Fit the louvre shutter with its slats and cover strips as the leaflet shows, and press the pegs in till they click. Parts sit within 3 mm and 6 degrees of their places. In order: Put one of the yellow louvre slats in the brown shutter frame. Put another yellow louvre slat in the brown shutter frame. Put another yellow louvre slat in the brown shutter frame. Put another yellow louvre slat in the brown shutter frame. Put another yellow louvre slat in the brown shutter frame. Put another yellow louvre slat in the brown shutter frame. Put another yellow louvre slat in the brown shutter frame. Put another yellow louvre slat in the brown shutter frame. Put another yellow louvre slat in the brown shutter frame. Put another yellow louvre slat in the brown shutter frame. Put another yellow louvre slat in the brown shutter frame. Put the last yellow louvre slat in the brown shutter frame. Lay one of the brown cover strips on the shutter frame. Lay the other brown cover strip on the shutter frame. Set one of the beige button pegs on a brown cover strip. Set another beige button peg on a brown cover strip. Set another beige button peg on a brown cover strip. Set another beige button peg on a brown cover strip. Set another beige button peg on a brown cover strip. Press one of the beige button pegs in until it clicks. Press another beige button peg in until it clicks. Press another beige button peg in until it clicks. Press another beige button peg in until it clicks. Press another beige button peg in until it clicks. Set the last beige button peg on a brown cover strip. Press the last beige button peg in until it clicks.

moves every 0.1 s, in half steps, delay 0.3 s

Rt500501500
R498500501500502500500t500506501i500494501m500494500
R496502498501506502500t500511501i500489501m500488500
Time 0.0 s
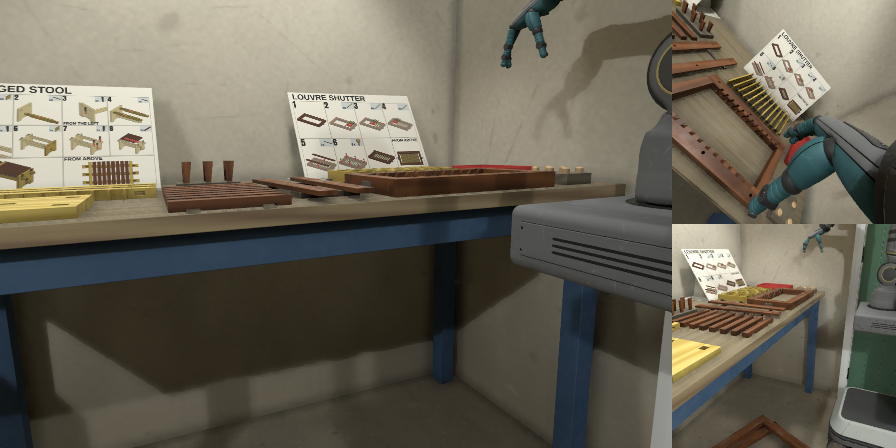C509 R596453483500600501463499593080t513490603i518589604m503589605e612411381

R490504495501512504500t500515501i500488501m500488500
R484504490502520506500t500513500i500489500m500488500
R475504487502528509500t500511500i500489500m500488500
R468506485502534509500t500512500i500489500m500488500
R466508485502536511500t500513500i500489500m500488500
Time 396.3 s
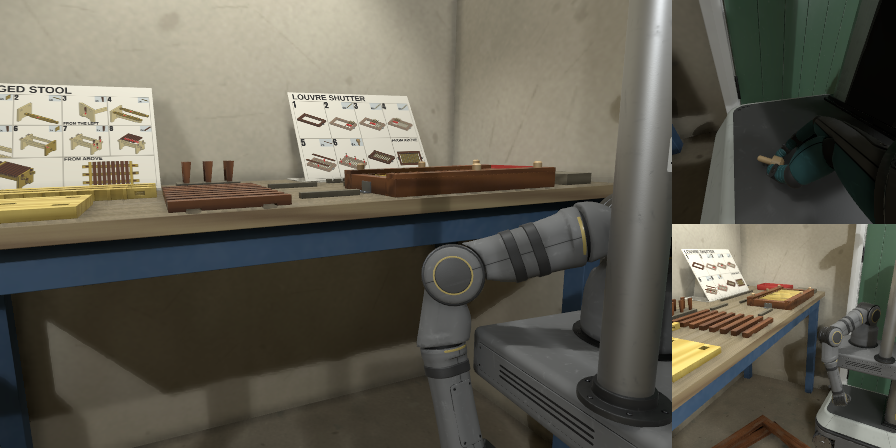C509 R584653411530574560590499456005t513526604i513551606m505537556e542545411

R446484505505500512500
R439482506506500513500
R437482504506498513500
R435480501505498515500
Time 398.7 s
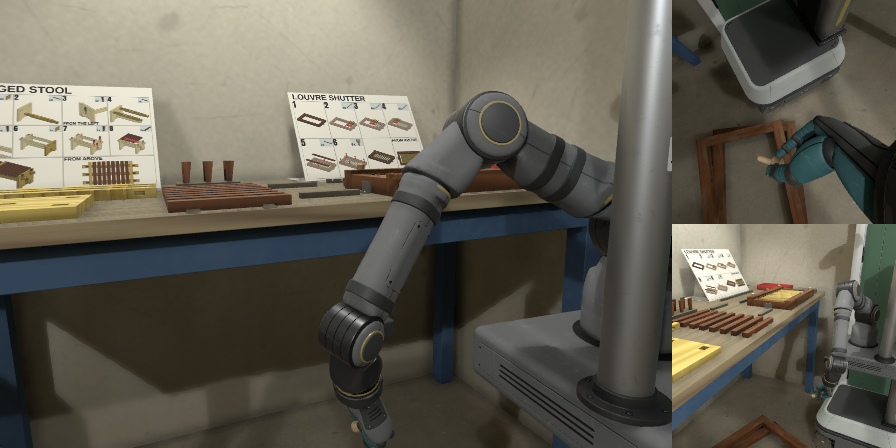C509 R505598401475561575548575455005t513526605i513551606m505537556e548493398

R452370497494518542500
R457370500491518542500
R463370506490518540500
R467370510489518542500
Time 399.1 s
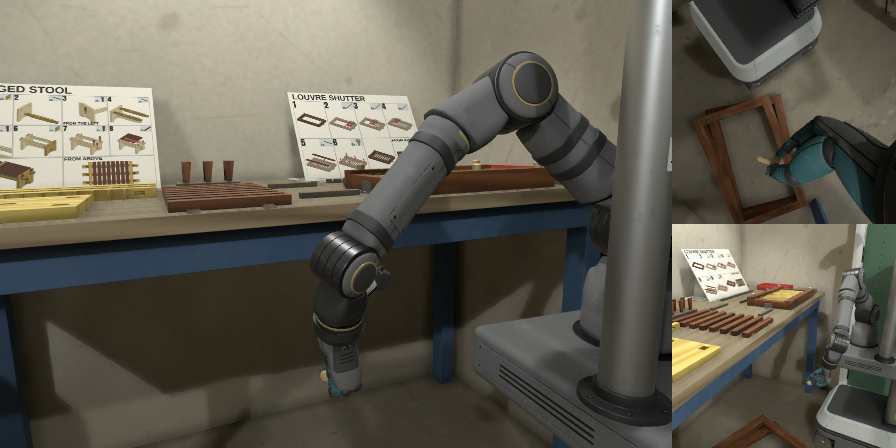C509 R494573400468556577519583448005t513526605i513551606m505537556e559478398

R471370512489518542500
R475372514489518542500
R481372514487518540500
R488370516486518542500
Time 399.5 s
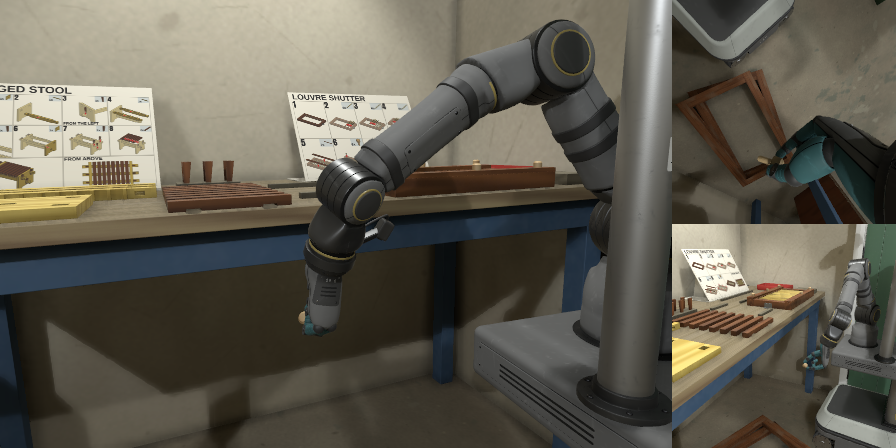C509 R487551401463552577493581442005t513526605i513551606m505537556e571470399

R497372518484518540500
R504374517484518540500
R511378522484518540500t499506498
R516378521482518540500
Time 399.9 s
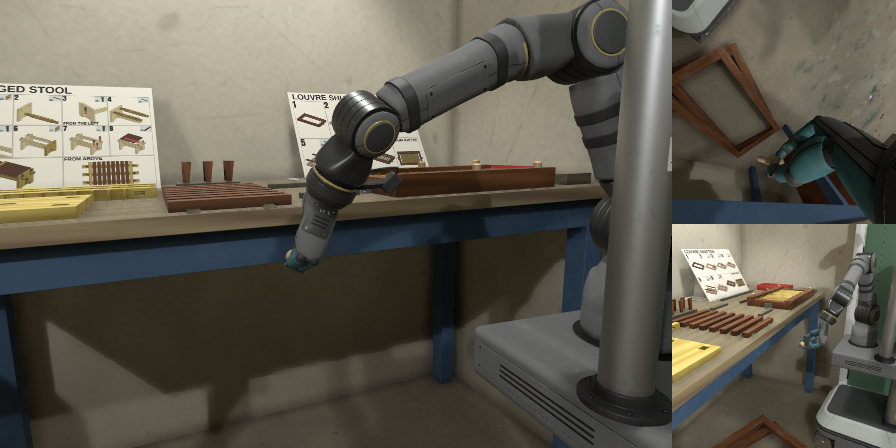C509 R484532402459549577471573438005t513526605i513551606m505537556e580465399

R517380525483518538500
R515388524483516536500
R513410521487512527500
R510436515490508519500
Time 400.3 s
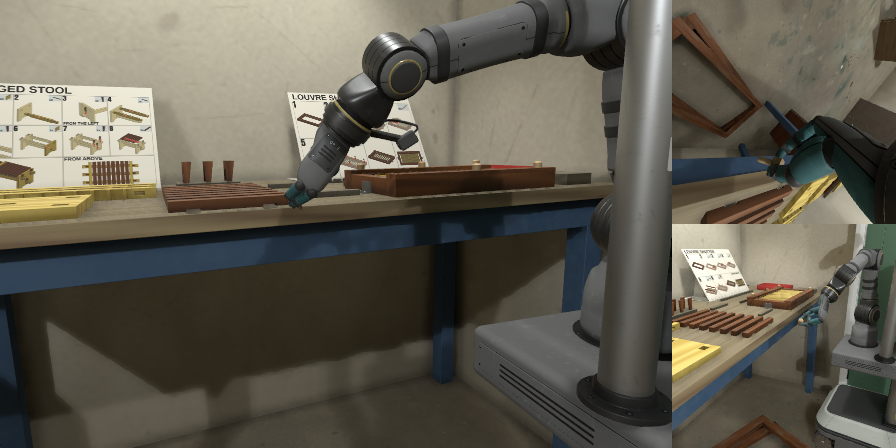C509 R486511406456547576448556435005t512526605i513551606m505537556e593462398

R508464509
R504484505500502506500
Rt502506499
hold
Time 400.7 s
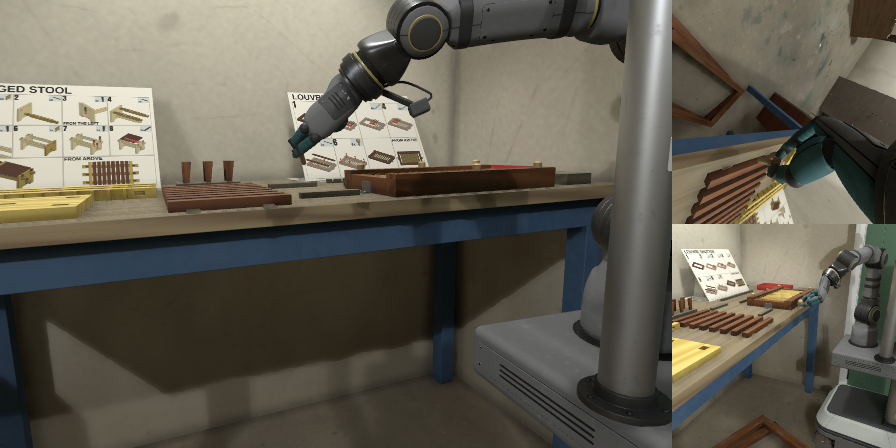C509 R488495409454546576436542436005t512526605i513551606m505537556e602461397

hold
hold
hold
R503500503
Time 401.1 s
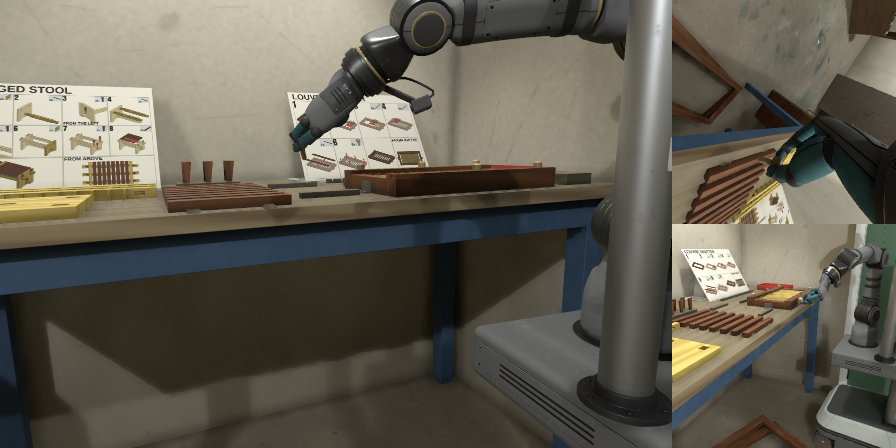C509 R488495409454545576435541436005t513526605i513551606m505537556e603461396

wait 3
R507490508497504503500
R514482517494508505500
R528464529486514512500
R538450538483520517500
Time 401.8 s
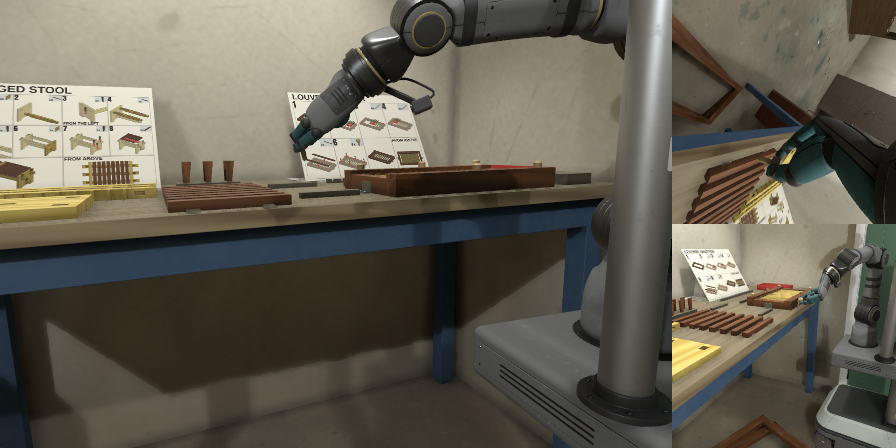C509 R488495409453545576435541436005t513526605i513551606m505537556e603461396

R548442549479526521500
R555444558477530522500
R560452570477532520500
R564460577479534518500e549510492
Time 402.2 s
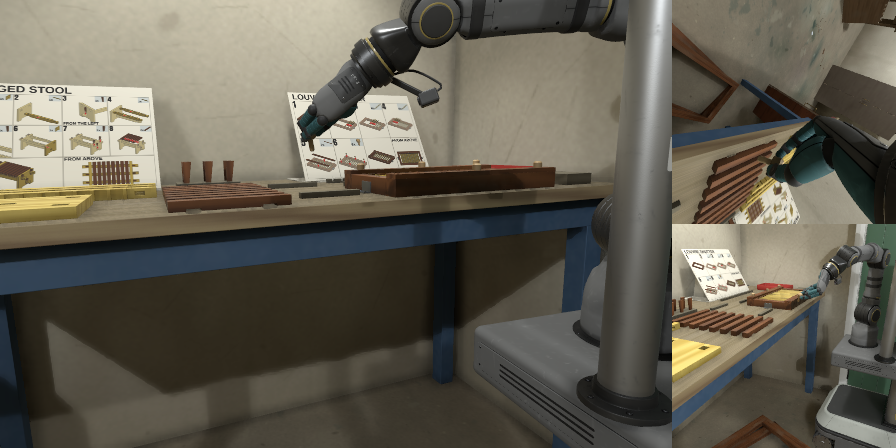C509 R492490413456547577429534439005t513526605i513551606m505537556e607461396

R564468580479536516500
R565476581481538514500
R566484583479538513500
R568488584481538511500
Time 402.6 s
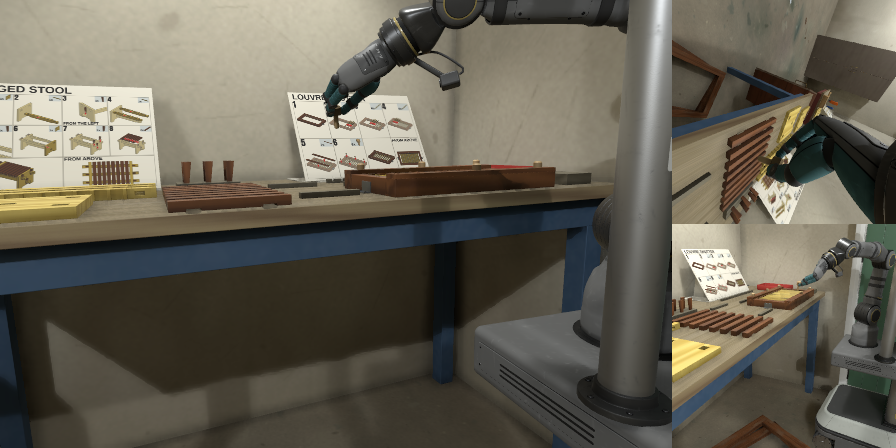C509 R502482423464552577415517450005t513526605i513551606m505537556e616462393

R565496578481536509500
R562502571484534506500
R557510562485530505500
R555516558487528503500
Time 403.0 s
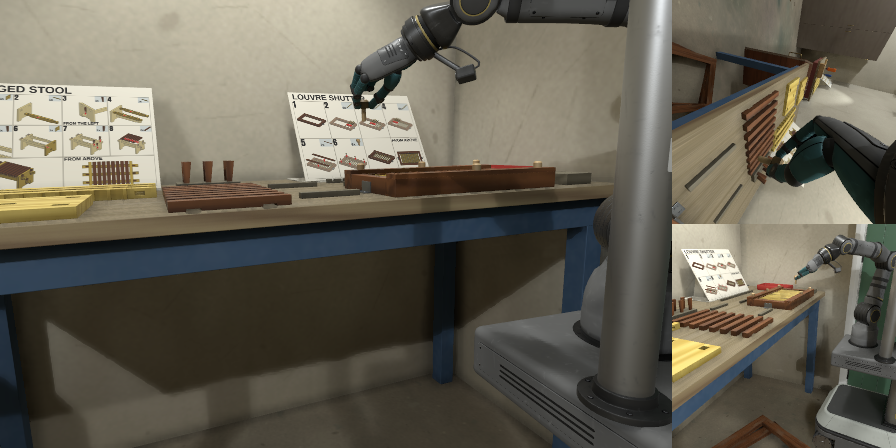C509 R513479437477559577405504468005t513526605i513551606m505537556e622464392

R551524553489524502500
R547532552490522501500
R535532544493516501500t499506498
R526530533
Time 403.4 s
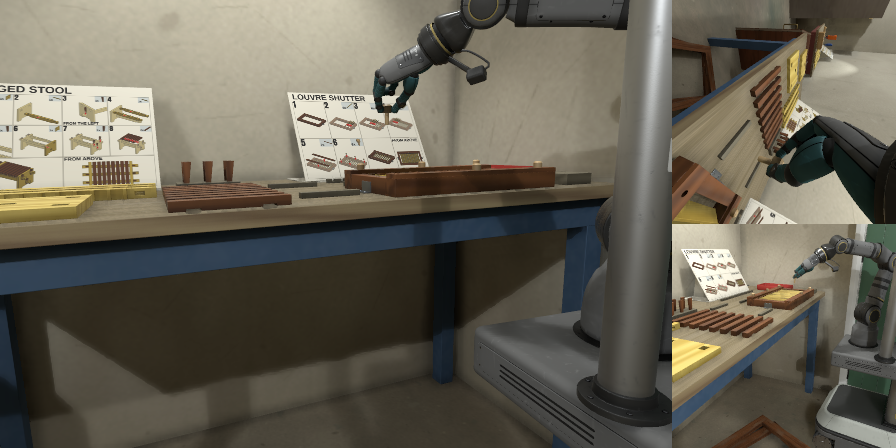C509 R525481449490566574401498488005t513526605i513551606m505537556e625465389

R517528525497506500500
R514528522
R511530522
R511532519
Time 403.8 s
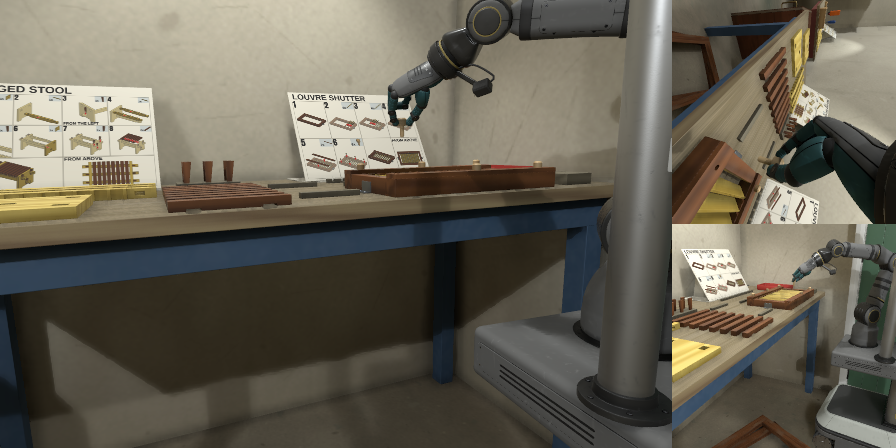C509 R531486456496569572400497497004t513526605i513551606m505537556e626465388

R510534518
R509534519
R509532519t502506499
R507530518
